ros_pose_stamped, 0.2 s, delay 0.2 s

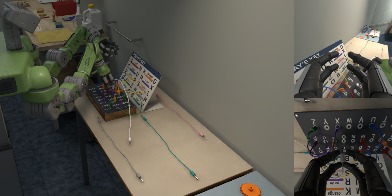R 546 308 157, 37 0 -93, 0 100 0, 12, tips 18 -14 147, 18 14 147, -18 7 147, -18 -11 147. L 619 400 318, 54 -78 -33, -82 -57 0, 22, tips 18 19 146, 18 -19 147, -18 -19 146, -18 18 147. Base. Camera -60 -1360 1051, 40 78 -49, 89 -45 1
right_pose: {position: {x: 0.5464, y: 0.3075, z: 0.1570}, orientation: {x: 0.002, y: 0.982, z: 0.000, w: 0.189}}
right_gripper: {position: 0.0125}
right_thumb: {thumb_x: 0.0183, thumb_y: -0.0141, thumb_z: 0.1465}
right_index: {index_x: 0.0184, index_y: 0.0144, index_z: 0.1466}
right_middle: {middle_x: -0.0184, middle_y: 0.0065, middle_z: 0.1466}
right_ring: {ring_x: -0.0184, ring_y: -0.0105, ring_z: 0.1467}
left_pose: {position: {x: 0.6190, y: 0.4004, z: 0.3179}, orientation: {x: 0.721, y: -0.378, z: 0.514, w: 0.269}}
left_gripper: {position: 0.0217}
left_thumb: {thumb_x: 0.0183, thumb_y: 0.0190, thumb_z: 0.1463}
left_index: {index_x: 0.0184, index_y: -0.0188, index_z: 0.1468}
left_middle: {middle_x: -0.0184, middle_y: -0.0191, middle_z: 0.1465}
left_ring: {ring_x: -0.0184, ring_y: 0.0185, ring_z: 0.1467}
base: {forward: 0.0000, left: 0.0000, turn_left: 0.000}

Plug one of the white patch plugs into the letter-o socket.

right_pose: {position: {x: 0.5421, y: 0.3096, z: 0.1411}, orientation: {x: 0.002, y: 0.976, z: 0.000, w: 0.216}}
right_gripper: {position: 0.0127}
right_thumb: {thumb_x: 0.0183, thumb_y: -0.0142, thumb_z: 0.1465}
right_index: {index_x: 0.0184, index_y: 0.0141, index_z: 0.1463}
right_middle: {middle_x: -0.0184, middle_y: -0.0045, middle_z: 0.1415}
right_ring: {ring_x: -0.0184, ring_y: 0.0005, ring_z: 0.1417}
left_pose: {position: {x: 0.6190, y: 0.4004, z: 0.3178}, orientation: {x: 0.721, y: -0.378, z: 0.514, w: 0.269}}
left_gripper: {position: 0.0215}
left_thumb: {thumb_x: 0.0183, thumb_y: 0.0189, thumb_z: 0.1463}
left_index: {index_x: 0.0184, index_y: -0.0191, index_z: 0.1468}
left_middle: {middle_x: -0.0184, middle_y: -0.0191, middle_z: 0.1468}
left_ring: {ring_x: -0.0184, ring_y: 0.0189, ring_z: 0.1466}
base: {forward: 0.0000, left: 0.0002, turn_left: 0.000}
